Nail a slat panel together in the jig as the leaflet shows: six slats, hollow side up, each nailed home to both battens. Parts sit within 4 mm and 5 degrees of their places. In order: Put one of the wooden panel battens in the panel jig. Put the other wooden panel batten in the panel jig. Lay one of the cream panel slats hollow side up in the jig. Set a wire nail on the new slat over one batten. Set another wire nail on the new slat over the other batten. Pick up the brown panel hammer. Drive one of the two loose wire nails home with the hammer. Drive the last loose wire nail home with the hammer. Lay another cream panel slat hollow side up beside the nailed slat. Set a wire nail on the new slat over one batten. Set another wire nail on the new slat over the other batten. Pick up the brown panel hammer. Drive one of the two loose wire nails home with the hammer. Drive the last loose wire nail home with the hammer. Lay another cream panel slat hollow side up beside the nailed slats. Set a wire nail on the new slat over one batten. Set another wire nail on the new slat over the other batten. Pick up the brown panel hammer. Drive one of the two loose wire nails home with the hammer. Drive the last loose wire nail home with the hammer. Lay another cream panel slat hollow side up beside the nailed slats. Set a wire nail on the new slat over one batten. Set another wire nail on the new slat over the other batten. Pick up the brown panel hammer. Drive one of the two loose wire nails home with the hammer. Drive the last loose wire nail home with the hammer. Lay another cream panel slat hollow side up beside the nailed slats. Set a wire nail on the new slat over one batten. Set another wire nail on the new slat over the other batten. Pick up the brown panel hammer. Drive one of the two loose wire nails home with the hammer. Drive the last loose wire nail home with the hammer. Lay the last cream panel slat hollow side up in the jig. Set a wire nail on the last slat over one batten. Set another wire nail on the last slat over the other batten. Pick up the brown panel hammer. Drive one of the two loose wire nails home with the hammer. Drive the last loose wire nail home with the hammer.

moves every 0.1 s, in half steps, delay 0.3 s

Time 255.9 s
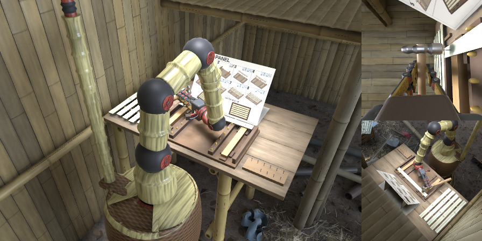C538 R499700567441497581500600504023e514607481

R512364489525500520500
R504448490503500503500
R486628501476500479500
R497548503496500499500
R512366489525500520500
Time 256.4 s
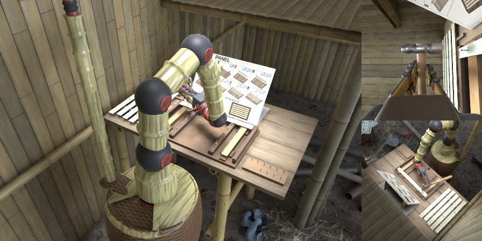C538 R499690566441492580497600508023e511603477

R504448490503500503500
R485628502476498479500
R496548504496500499500
R512366489525500520500
R504450490503500503500
